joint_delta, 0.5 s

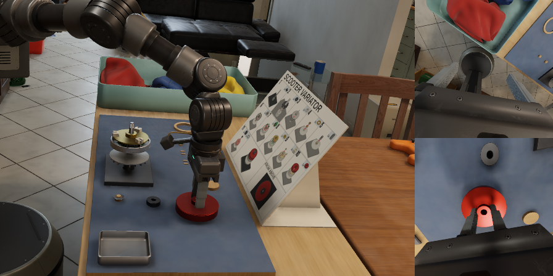R joints -44 114 -5 61 -49 39 103, 361 -787 50, 1 0 -100, 31 95 1, 29. L joints 150 -3 -113 102 -47 53 -156, 386 -28 324, 0 0 -100, 0 -100 0, 110. Torso joints 596. Base. Camera -190 -1580 623, 52 75 -40, 85 -52 13

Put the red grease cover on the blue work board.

R493498504500505497503495 B500500500
